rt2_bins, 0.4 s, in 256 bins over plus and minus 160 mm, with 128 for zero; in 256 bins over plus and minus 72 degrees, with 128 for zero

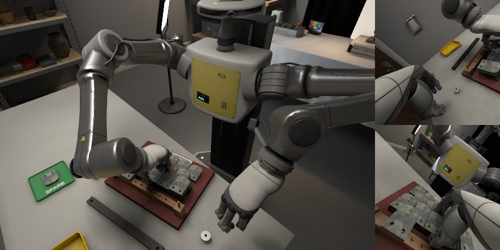R 521 56 52, -6 -1 -100, -99 -12 6, 55, tips 13 16 134, 26 86 136, 6 87 135, -11 44 71. L 527 330 127, 0 0 -100, -97 23 0, 35, tips 14 -25 134, 25 -76 135, 7 -77 135, -11 -43 71. Base. Camera 772 408 589, -58 -50 -64, -63 78 -4

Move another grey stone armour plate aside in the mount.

0 128 128 128 128 128 128 161 128 131 128 127 128 128 128 129 128 128 128 125 128 128 128 128 128 128 167 128 128 128 128 128 128 128 128 128 128 128 128 128 128 128
